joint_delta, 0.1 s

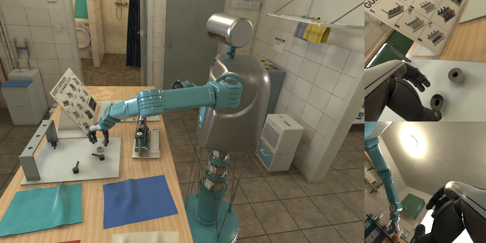R joints -13 13 23 119 121 -74 -77, 332 -189 204, 40 84 -37, 16 33 93, 22, tips 17 21 106, 17 72 108, 6 44 74. L joints 94 31 -123 73 67 -29 52, 619 206 59, 0 0 -100, -98 22 0, 49, tips 15 -15 124, 23 -79 126, 6 -79 125. Torso joints 392. Base. Camera 143 1079 740, 7 -87 -49, -99 -13 8

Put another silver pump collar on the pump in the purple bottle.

R500500500500500500500501t500500500i500500500m500500500 L490492504487483496523501t500499500i500501500m500500500 B500500500
